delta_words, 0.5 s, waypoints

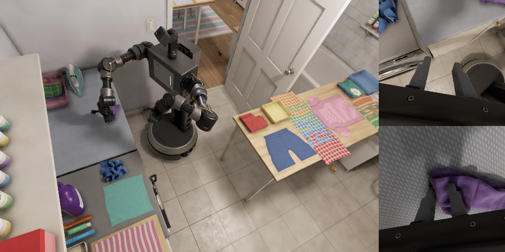R -483 1379 956, -7 98 20, -32 -21 92, 23. L -162 1167 802, -50 87 -1, 14 9 99, 38. Base. Camera 2238, 8 83 56, 100 -9 0

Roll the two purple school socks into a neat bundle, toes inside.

R left 2 away 5 tipaway 0 close 10 L up 1 B500500499
